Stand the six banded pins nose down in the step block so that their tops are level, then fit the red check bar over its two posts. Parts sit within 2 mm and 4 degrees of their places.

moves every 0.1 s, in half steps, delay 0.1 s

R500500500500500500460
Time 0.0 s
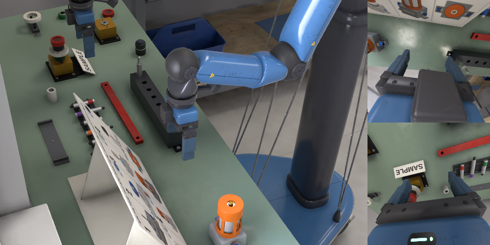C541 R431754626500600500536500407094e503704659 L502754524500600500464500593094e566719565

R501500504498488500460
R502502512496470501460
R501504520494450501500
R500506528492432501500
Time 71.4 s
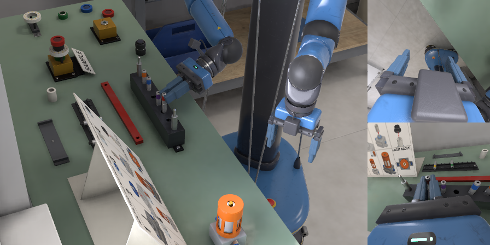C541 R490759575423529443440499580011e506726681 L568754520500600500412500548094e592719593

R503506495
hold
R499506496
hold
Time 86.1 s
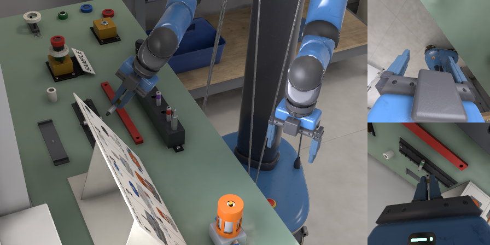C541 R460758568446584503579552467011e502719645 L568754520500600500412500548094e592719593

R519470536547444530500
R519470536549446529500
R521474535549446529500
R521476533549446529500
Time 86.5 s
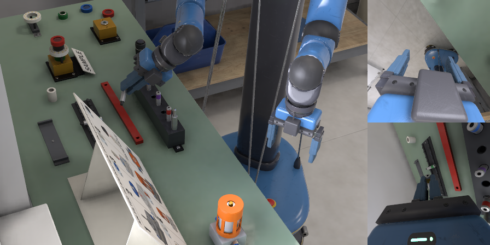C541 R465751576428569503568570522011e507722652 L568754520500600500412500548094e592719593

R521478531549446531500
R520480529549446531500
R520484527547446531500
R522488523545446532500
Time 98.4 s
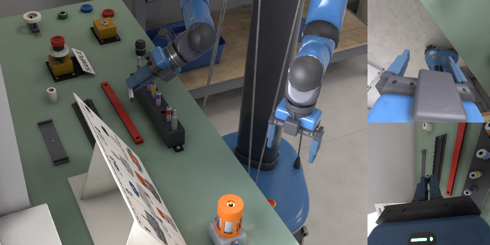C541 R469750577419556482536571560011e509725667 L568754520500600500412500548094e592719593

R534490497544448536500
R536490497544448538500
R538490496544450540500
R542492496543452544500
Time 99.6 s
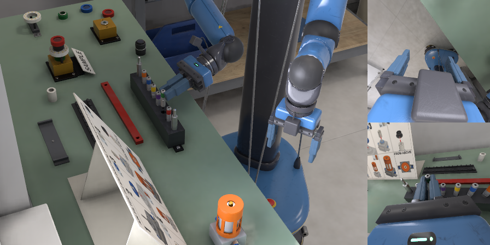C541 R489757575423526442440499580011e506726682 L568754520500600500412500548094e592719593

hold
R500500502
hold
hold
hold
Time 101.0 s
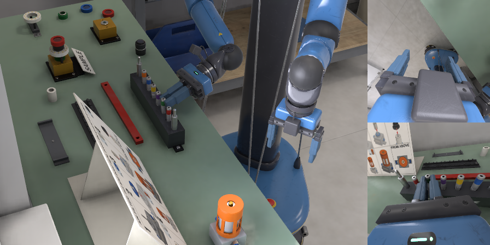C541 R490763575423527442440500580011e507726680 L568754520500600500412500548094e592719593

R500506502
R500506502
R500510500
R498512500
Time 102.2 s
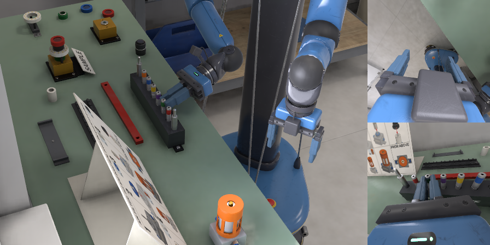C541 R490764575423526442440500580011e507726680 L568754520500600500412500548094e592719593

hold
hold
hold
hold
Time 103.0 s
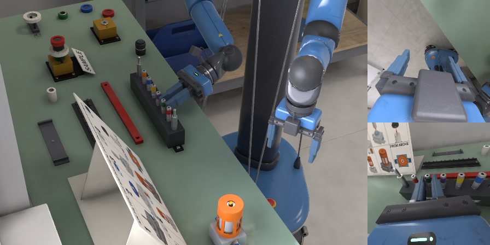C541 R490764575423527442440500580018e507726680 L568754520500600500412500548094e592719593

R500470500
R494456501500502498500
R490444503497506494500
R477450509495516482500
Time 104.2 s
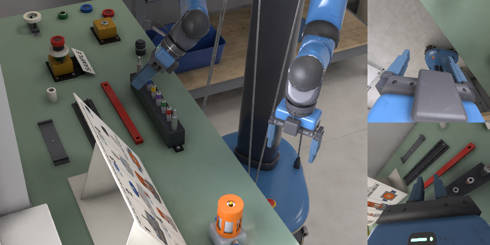C541 R469757587435574480508533594034e508726677 L568754520500600500412500548094e592719593

R459544538487552437500
R461544536485552438500
R465542535485550440500
R469536535483548442500
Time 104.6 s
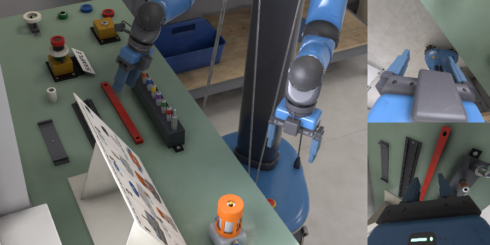C541 R460766595471595489558526577046e506726674 L568754520500600500412500548094e592719593

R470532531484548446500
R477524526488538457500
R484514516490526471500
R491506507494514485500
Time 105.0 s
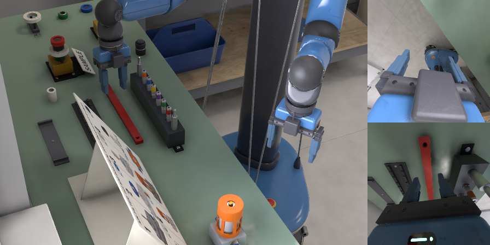C541 R453774602508598481588502548046e502725672 L568754520500600500412500548094e592719593

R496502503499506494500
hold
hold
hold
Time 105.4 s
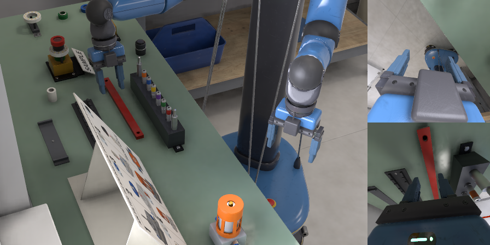C541 R452774603512597478590499543046e501725671 L568754520500600500412500548094e592719593

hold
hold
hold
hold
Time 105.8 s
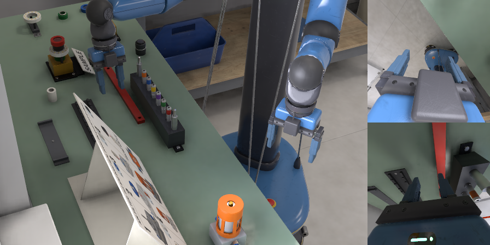C541 R452775603512597479590499543046e501725671 L568754520500600500412500548094e592719593

R499500522500498500487
R499500547
R498500569
R498498581500500502500
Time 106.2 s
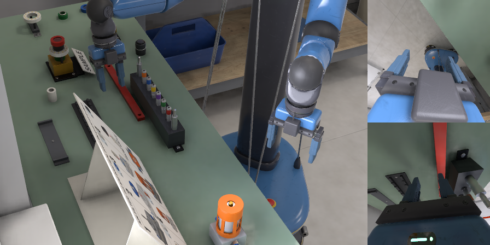C541 R452775607512597479590499544046e503726674 L568754520500600500412500548094e592719593

R498498571
R499500549500498502500
R500500524
R501500508500500500500
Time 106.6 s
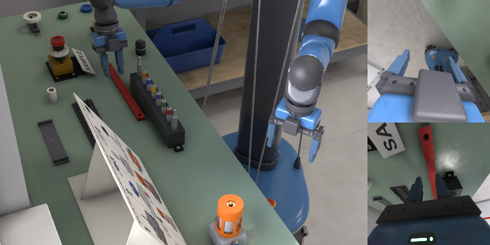C541 R451774622511597478589500545033e510726680 L568754520500600500412500548094e592719593

R500500500
hold
hold
hold
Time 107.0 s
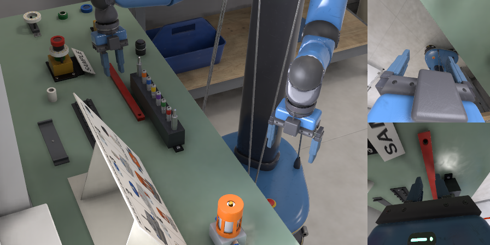C541 R451774623511597478589500545033e511726680 L568754520500600500412500548094e592719593

R509506493500500500506
R518514485500502500500
R516524487
R509530493
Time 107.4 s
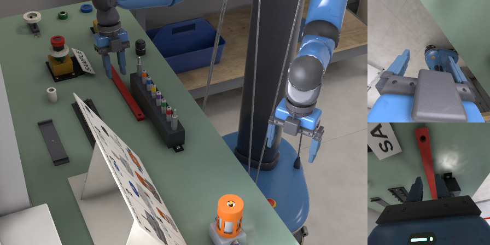C541 R453776621511597478590500544034e511726681 L568754520500600500412500548094e592719593

R504530497500500500497
R502522500
R502512500
hold
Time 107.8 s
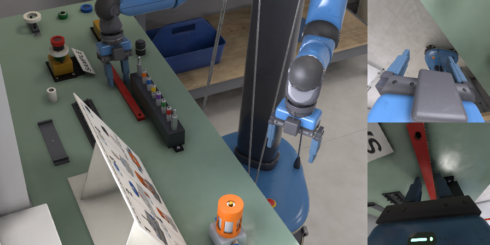C541 R455782620511597478590500544039e512726681 L568754520500600500412500548094e592719593

hold
R500500500500500500464
hold
hold
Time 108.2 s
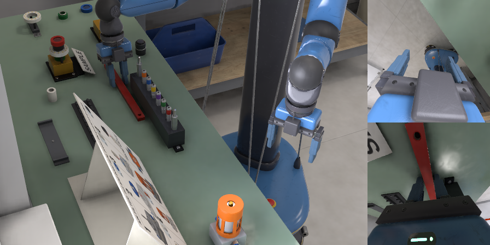C541 R455783620511597478590500544022e512726681 L568754520500600500412500548094e592719593

hold
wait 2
R500482500
R498460500
R493440497500500502500
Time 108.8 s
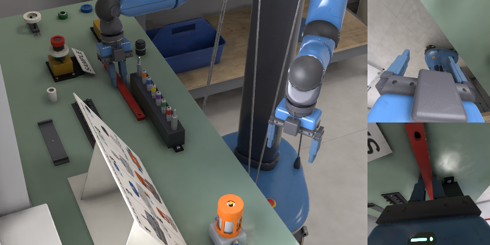C541 R455781620511597478590500544021e512726681 L568754520500600500412500548094e592719593

R491430491499502504500
R497424480499502504500
R511422468497502505500
R535420450492504503500
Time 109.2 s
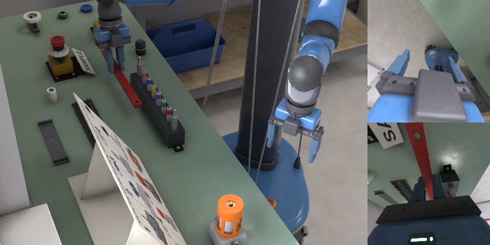C541 R454767618508597478590502543021e510726680 L568754520500600500412500548094e592719593

R556418439490504501500
R568424438492502499500
R574438443492500497500
R570462453495500495500
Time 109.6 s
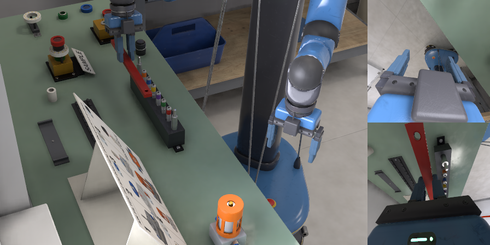C541 R464750606505596473591507540021e508726678 L568754520500600500412500548094e592719593

R561488463501498494500
R550510470507496493500
R536524481511496494500
R519530491507498495500
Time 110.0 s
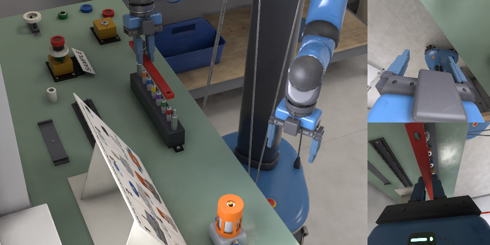C541 R478746597508596474591503541021e506726675 L568754520500600500412500548094e592719593

R508528497
R502516500
R500504502500500500500
hold
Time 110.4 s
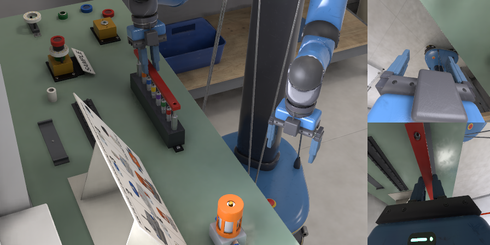C541 R480752596511597478591500542021e506726675 L568754520500600500412500548094e592719593

hold
hold
R502498498
R502500498
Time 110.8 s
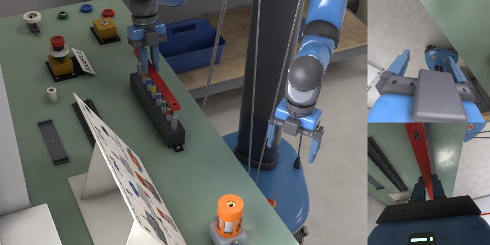C541 R480752596510597478591500542021e506726675 L568754520500600500412500548094e592719593

R502502498
R500504500
R500504500
R500504500
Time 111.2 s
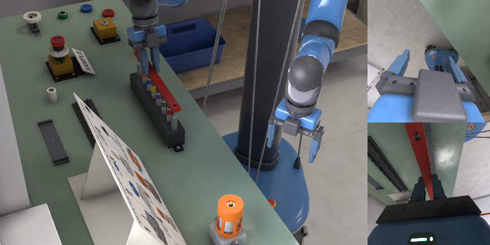C541 R480753595510597478591500542021e506726675 L568754520500600500412500548094e592719593

R500506500
R500506500
R500506502
R502510500
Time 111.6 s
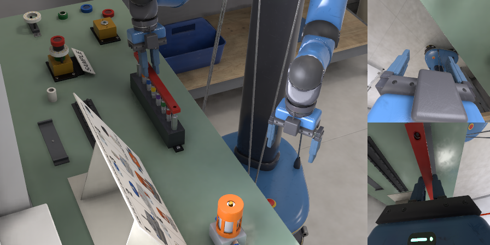C541 R480754596510597478591500542021e506726675 L568754520500600500412500548094e592719593

R502512500
R500510500
R500508500
R502508500
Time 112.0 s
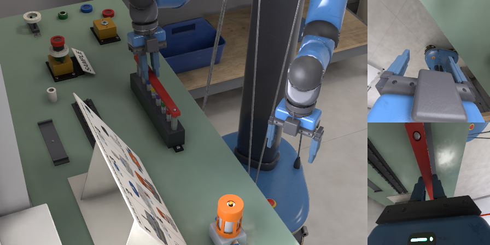C541 R480757595511597478591500542021e507726676 L568754520500600500412500548094e592719593

R502508500
R500508500
R500508500
R500508500
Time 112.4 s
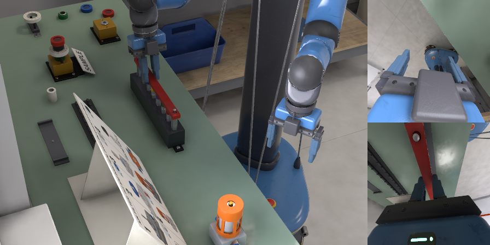C541 R480759595511597478591500542021e507726677 L568754520500600500412500548094e592719593

R500508500
R502512500
R502514500
hold
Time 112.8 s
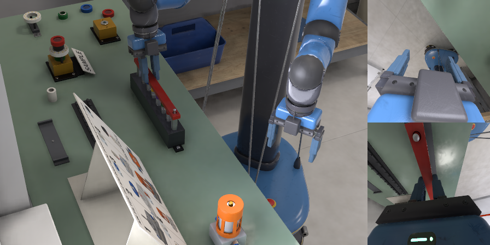C541 R480759595510597478591500542021e507726677 L568754520500600500412500548094e592719593

hold
R500500498500500500500
hold
hold
hold
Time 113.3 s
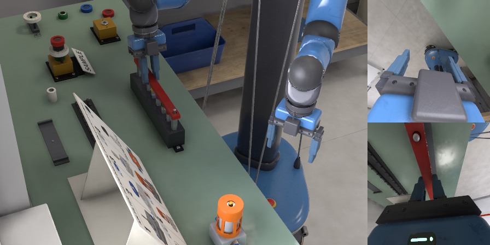C541 R480759595510597478591500542021e507726677 L568754520500600500412500548094e592719593

R500498500
hold
hold
hold
hold
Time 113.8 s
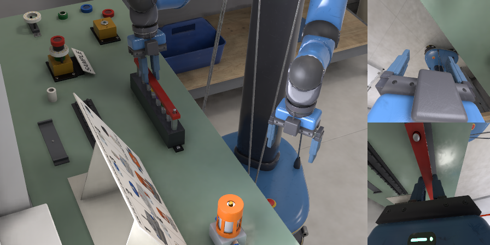C541 R480759595510597478591500542021e507726677 L568754520500600500412500548094e592719593

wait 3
R500500500500500500514
R500500500500500500512
hold
hold
R500498500500500500516
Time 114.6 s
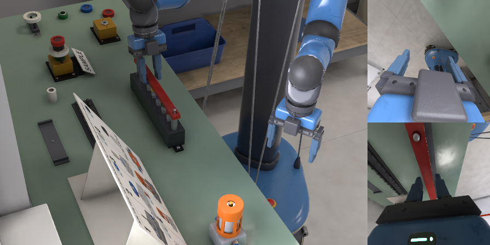C541 R480759595510597478591500542033e507726677 L568754520500600500412500548094e592719593

R500488500
R500474500498500500500
R503448506492500503500
R504428514486500504500
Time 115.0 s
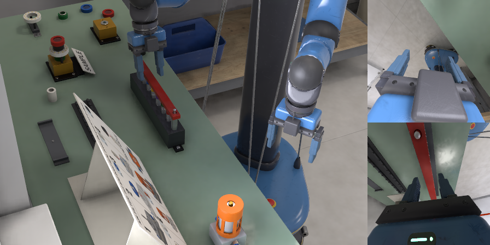C541 R480753596509596475591502542049e507726677 L568754520500600500412500548094e592719593

R508434525488500504500
R510452529492500503500
R509476519
R503494508498500500500
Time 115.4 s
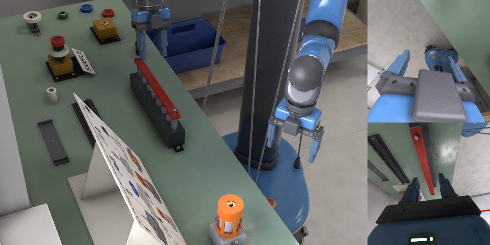C541 R482742601507595469590507542049e509726681 L568754520500600500412500548094e592719593

hold
hold
hold
hold
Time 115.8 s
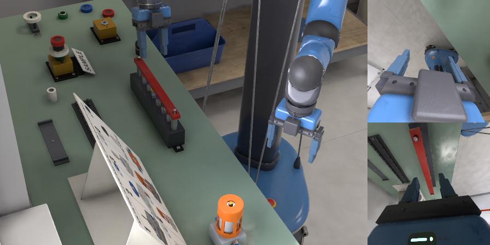C541 R482742601507595468590507542049e509726681 L568754520500600500412500548094e592719593

hold
hold
hold
hold
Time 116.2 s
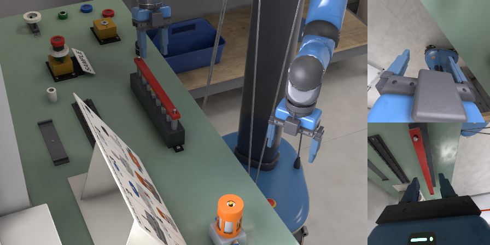C541 R482742601507595468590507542049e509726681 L568754520500600500412500548094e592719593

hold
hold
hold
hold
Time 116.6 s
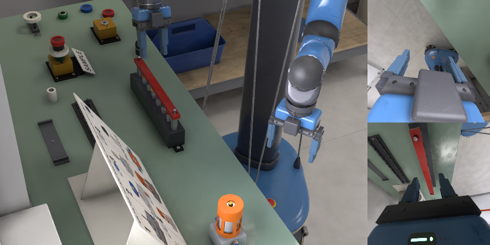C541 R482742601507595468590507542049e509726681 L568754520500600500412500548094e592719593

done
